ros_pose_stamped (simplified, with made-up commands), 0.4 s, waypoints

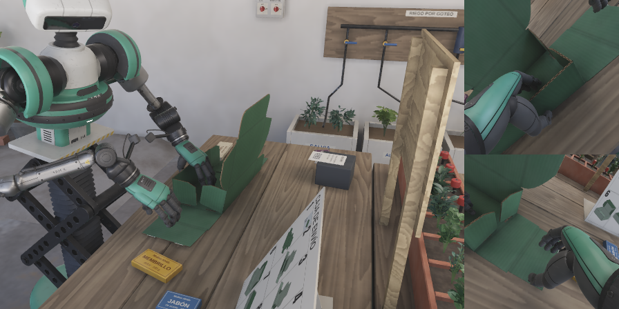R 447 -165 833, -6 27 -96, 99 11 -3, 58, tips 15 10 125, 21 83 125, 4 83 125, -12 84 122, -27 86 109. L 420 57 803, -1 0 -100, -98 19 1, 64, tips 18 -24 119, 21 -104 125, 4 -102 127, -13 -105 122, -28 -102 104. Base. Camera 969 -929 1406, -35 84 -41, 92 39 0
right_pose: {position: {x: 0.4475, y: -0.1648, z: 0.8328}, orientation: {x: -0.660, y: -0.738, z: -0.081, w: 0.114}}
right_gripper: {position: 0.0579}
right_thumb: {thumb_x: 0.0153, thumb_y: 0.0101, thumb_z: 0.1245}
right_index: {index_x: 0.0213, index_y: 0.0830, index_z: 0.1250}
right_middle: {middle_x: 0.0043, middle_y: 0.0830, middle_z: 0.1253}
right_ring: {ring_x: -0.0123, ring_y: 0.0839, ring_z: 0.1216}
right_little: {little_x: -0.0273, little_y: 0.0855, little_z: 0.1091}
left_pose: {position: {x: 0.4205, y: 0.0572, z: 0.8034}, orientation: {x: 0.636, y: -0.771, z: -0.004, w: 0.004}}
left_gripper: {position: 0.0642}
left_thumb: {thumb_x: 0.0182, thumb_y: -0.0241, thumb_z: 0.1195}
left_index: {index_x: 0.0206, index_y: -0.1043, index_z: 0.1247}
left_middle: {middle_x: 0.0042, middle_y: -0.1023, middle_z: 0.1270}
left_ring: {ring_x: -0.0127, ring_y: -0.1049, ring_z: 0.1217}
left_little: {little_x: -0.0277, little_y: -0.1018, little_z: 0.1036}
base: {forward: 0.0000, left: 0.0000, turn_left: 0.000}

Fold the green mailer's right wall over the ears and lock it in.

right_pose: {position: {x: 0.4479, y: -0.1647, z: 0.8327}, orientation: {x: -0.660, y: -0.738, z: -0.081, w: 0.114}}
right_gripper: {position: 0.0582}
right_thumb: {thumb_x: 0.0152, thumb_y: 0.0104, thumb_z: 0.1245}
right_index: {index_x: 0.0214, index_y: 0.0832, index_z: 0.1250}
right_middle: {middle_x: 0.0042, middle_y: 0.0823, middle_z: 0.1252}
right_ring: {ring_x: -0.0124, ring_y: 0.0838, ring_z: 0.1216}
right_little: {little_x: -0.0271, little_y: 0.0859, little_z: 0.1089}
left_pose: {position: {x: 0.4285, y: 0.0887, z: 0.8031}, orientation: {x: 0.645, y: -0.764, z: -0.006, w: 0.002}}
left_gripper: {position: 0.0618}
left_thumb: {thumb_x: 0.0182, thumb_y: -0.0268, thumb_z: 0.1179}
left_index: {index_x: 0.0206, index_y: -0.1042, index_z: 0.1248}
left_middle: {middle_x: 0.0041, middle_y: -0.1031, middle_z: 0.1263}
left_ring: {ring_x: -0.0127, ring_y: -0.1045, ring_z: 0.1211}
left_little: {little_x: -0.0279, little_y: -0.1031, little_z: 0.1028}
base: {forward: -0.0079, left: -0.0233, turn_left: -0.014}
